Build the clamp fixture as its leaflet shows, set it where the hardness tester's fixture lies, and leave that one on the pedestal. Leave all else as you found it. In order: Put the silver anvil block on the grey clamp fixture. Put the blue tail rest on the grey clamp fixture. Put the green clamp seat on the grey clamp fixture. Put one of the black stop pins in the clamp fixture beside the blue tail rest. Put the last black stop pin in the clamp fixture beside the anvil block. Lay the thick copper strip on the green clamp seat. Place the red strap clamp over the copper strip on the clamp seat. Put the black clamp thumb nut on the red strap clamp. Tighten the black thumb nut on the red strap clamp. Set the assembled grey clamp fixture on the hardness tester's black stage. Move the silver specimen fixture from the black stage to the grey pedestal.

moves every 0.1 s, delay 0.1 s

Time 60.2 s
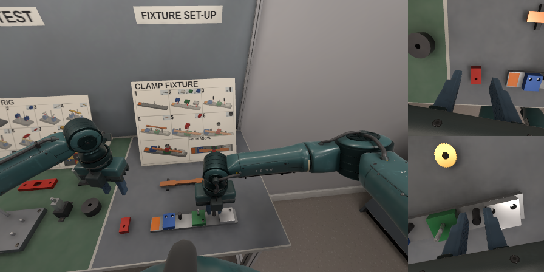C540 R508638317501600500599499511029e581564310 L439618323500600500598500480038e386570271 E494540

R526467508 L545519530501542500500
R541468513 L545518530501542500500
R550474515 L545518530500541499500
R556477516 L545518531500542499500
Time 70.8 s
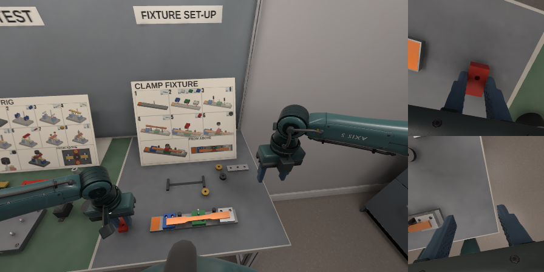C540 R551614331500600500599500511060e615548291 L437640308500600500402500482025e380563266 E494540

L520480501500472500500
L522489501500464500500
L525494501500460500500
L526495502500459500500
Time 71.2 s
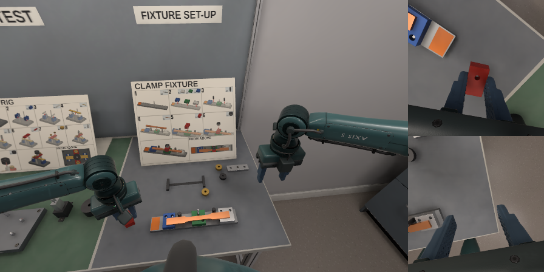C540 R551614331500600500599500511060e615548291 L446633309499600500418499443025e384565271 E494540

L527495503500459500500e516508516
L527496503499459500500
L527496502500459500500
R500500500 L527496502500459500500
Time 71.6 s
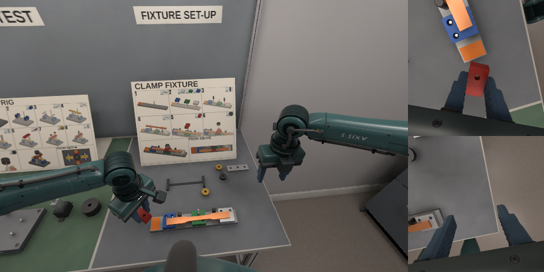C540 R551614331500600500599500511060e615548291 L456631310499600500457500410025e390568276 E494540

L527495502500459500500
L527495502500459500500
L527495502500458500500
L527496502500459500500
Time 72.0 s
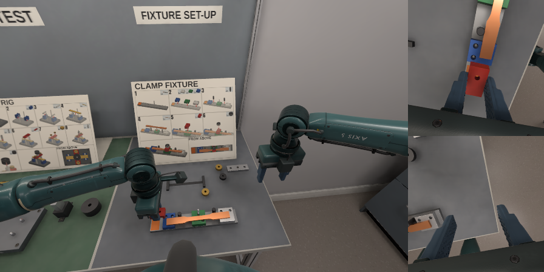C540 R551614331500600500599500511060e615548291 L467629311499600500515500401025e398573281 E494540

L527496502500459500500
L527496503500459500500
L527495502500459500500
L527495502500459500500e526509508
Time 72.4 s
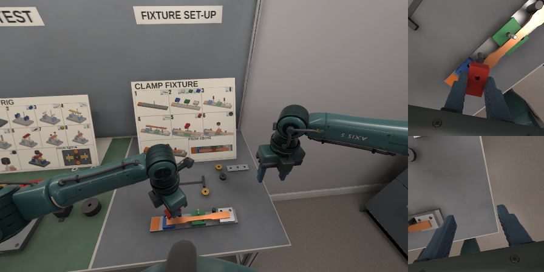C540 R551614331500600500599500511060e615548291 L480627312499600500573500432025e411580286 E494540

L526496502500459500500
L525496502500459500500
L522497502501461500500e521504505
L519499502501464500500e516499506
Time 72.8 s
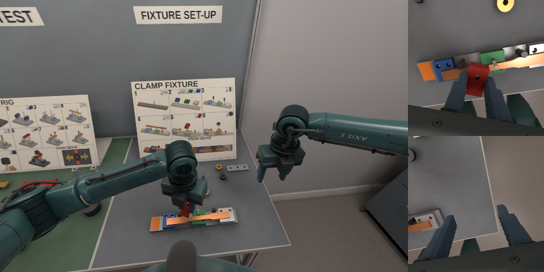C540 R551614331500600500599500511060e615548291 L491625313499600500599501484025e422583289 E494540

L514503502500477500500e512499504
L511507501500489499500e510503501
L507506500e505502500
L502503500500500500500
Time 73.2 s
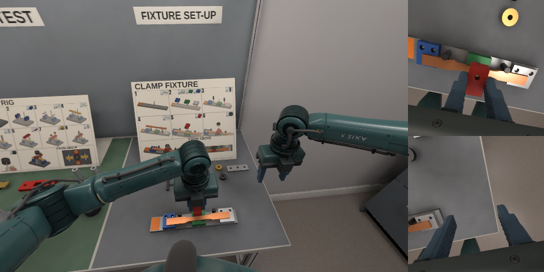C540 R551614331500600500599500511060e615548291 L496627314500600500599500513025e426583290 E494540

hold
hold
L500500499
L500502499
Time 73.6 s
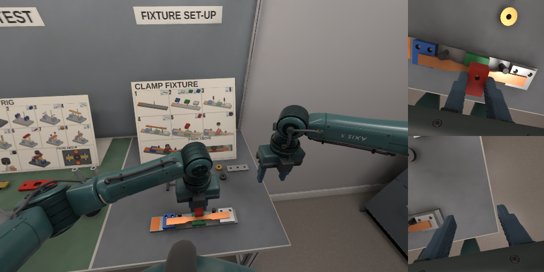C540 R551614331500600500599500511060e615548291 L496628314500600500599500512025e426583290 E494540

L499505498500501500500
L499506498500502500500
L499505498500502499500
L500505499
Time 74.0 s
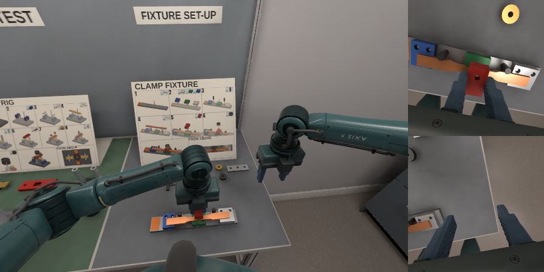C540 R551614331500600500599500511060e615548291 L496630313500600500599500510025e425584289 E494540

L500505500
L500504501
L500503501
L500503500
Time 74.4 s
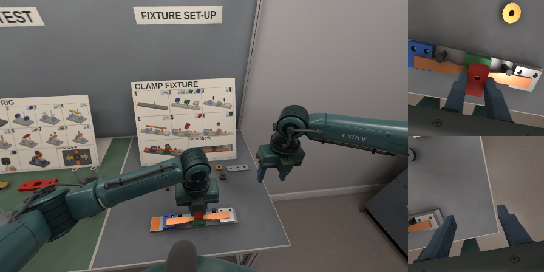C540 R551614331500600500599500511060e615548291 L496631313500600500599500510025e425585288 E494540

L500504500
L500505500
L500506500
L500506500
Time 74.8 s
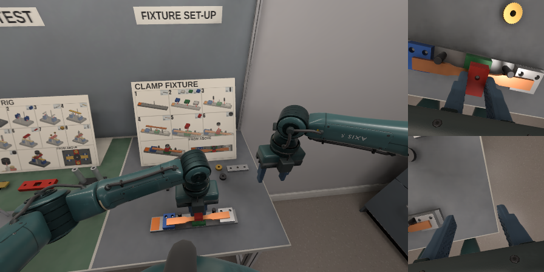C540 R551614331500600500599500511060e615548291 L496633313500600500599500510025e425585288 E494540

L500506500
L500506500
L500506500
L500506500
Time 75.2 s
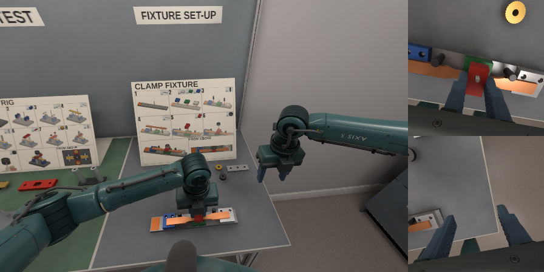C540 R551614331500600500599500511060e615548291 L496636313500600500599500510025e425586287 E494540

L500506500
L500505500
L500505500
L500504500
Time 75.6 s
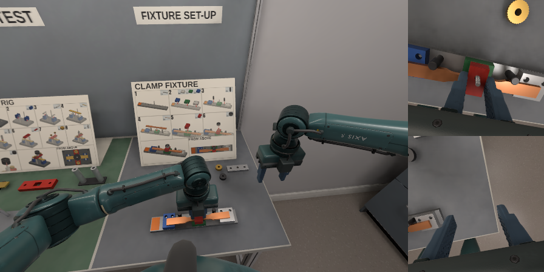C540 R551614331500600500599500511060e615548291 L496638313500600500599500510025e425587287 E494540

hold
hold
L500500500500500500500
hold
hold
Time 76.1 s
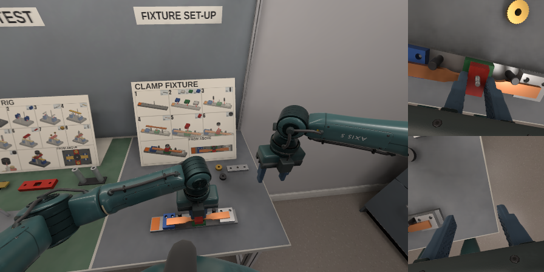C540 R551614331500600500599500511060e615548291 L496638313500600501600500510025e425587287 E494540

hold
L500500500500500500515
L500500500500500500512
hold
hold
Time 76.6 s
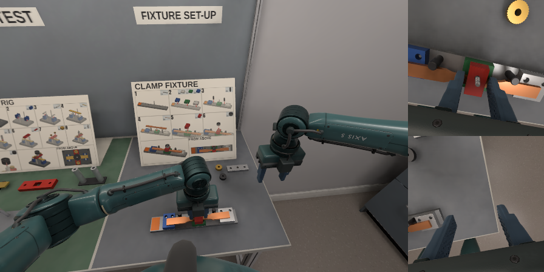C540 R551614331500600500599500511060e615548291 L496638313500600501600500510037e425587287 E494540

R498501502500500500494 L500498500
R493505506 L500491500499500500500
R485510513 L495483500499500500523
R473518524 L479473501
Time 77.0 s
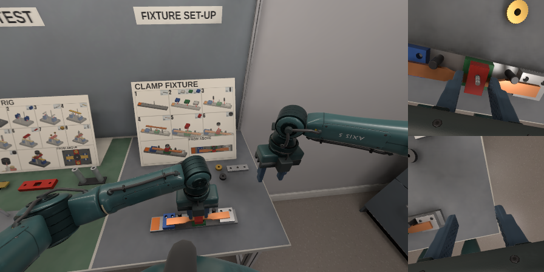C540 R549615332500600500599500511054e612549294 L496636313500600500599500510038e425586288 E494540

R462524533 L460470503
R455528537 L444475504
R453530538 L437480504
R455530537 L434483504
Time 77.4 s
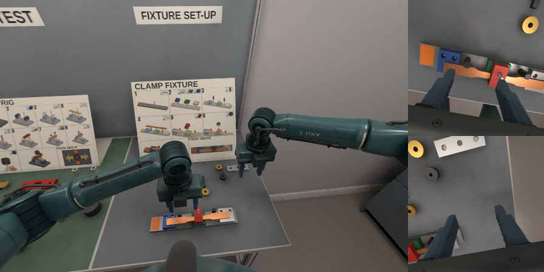C540 R534626345501600500599499511054e593555307 L478625314500600500599500510060e407581283 E494540

R462527532 L434483504e450479474
R475523521 L434484504500499500500e452476471
R487517511 L436484504
R496509504 L439484504
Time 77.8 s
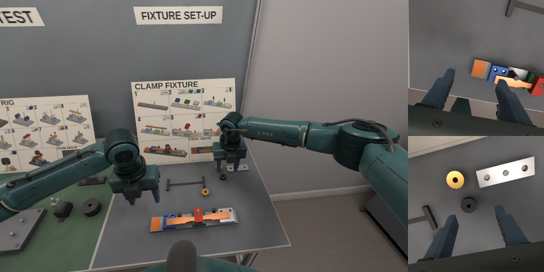C540 R521635356501600500599499511054e578560312 L454619315501600500599499511060e392574274 E494540

L446487504
L461495503
L478502501
L491503501
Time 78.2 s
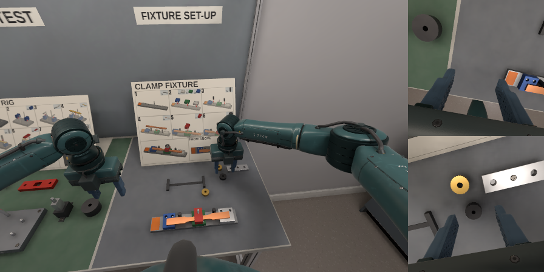C540 R519638357500600500599499511054e576562312 L431614317501600500599499511060e379566262 E494540

hold
L500500500
hold
R500502500499500500490
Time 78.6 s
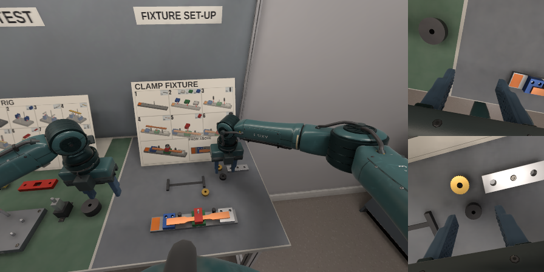C540 R519638357500600501599500511054e576562312 L430614317500600500599500511060e379566261 E494540

R498506499
R497511497
R497516496
R498518497500500501500
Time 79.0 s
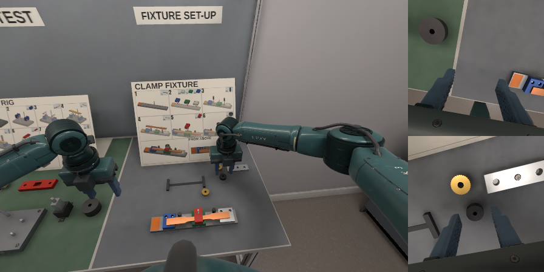C540 R519642356501600500599500511044e575564312 L430614317500600500599500511060e379566261 E494540

R499516499
R500512500
R500506500
hold
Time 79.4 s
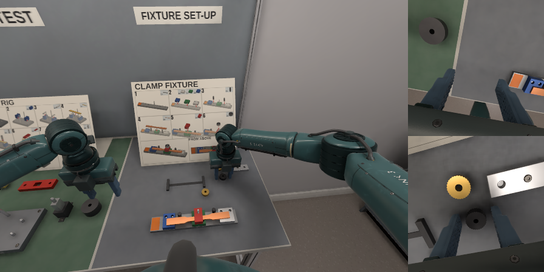C540 R518647356499600500599501511044e574566311 L430614317500600500599500511060e379566261 E494540

hold
R500500500500500500460
R500500500500500500460
R500500500500500500460
